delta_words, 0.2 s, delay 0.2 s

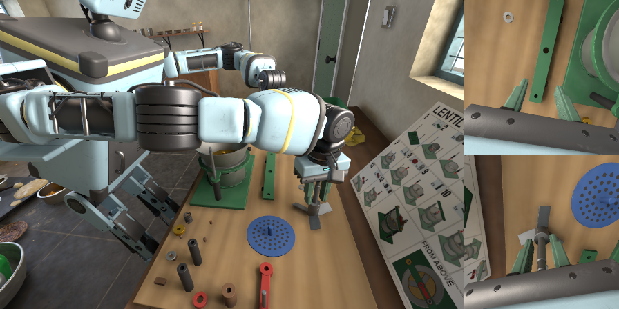R 181 389 395, 0 100 0, -99 0 -15, 30. L 107 362 655, -5 97 -26, -98 1 20, 48. Base. Camera 1265, -5 52 85, 100 9 0

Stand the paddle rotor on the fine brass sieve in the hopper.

R up 1 close 30 L right 0 B500500500
